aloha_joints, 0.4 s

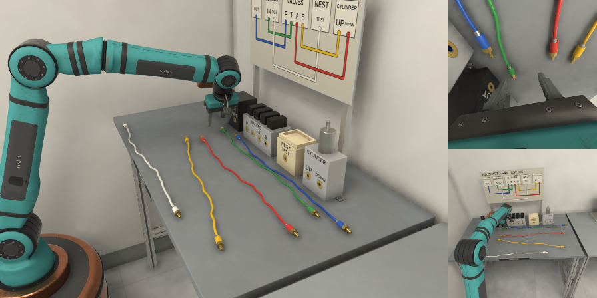R joints 11 15 88 25 81 -104, 800 -43 55, 2 42 -91, -100 3 0, 63. Camera 309 -1165 558, 37 81 -45, 90 -43 -4
[0.185, 0.266, 1.533, 0.438, 1.422, -1.807, 0.58]

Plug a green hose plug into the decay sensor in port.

[0.184, 0.284, 1.565, 0.442, 1.376, -1.828, 0.58]
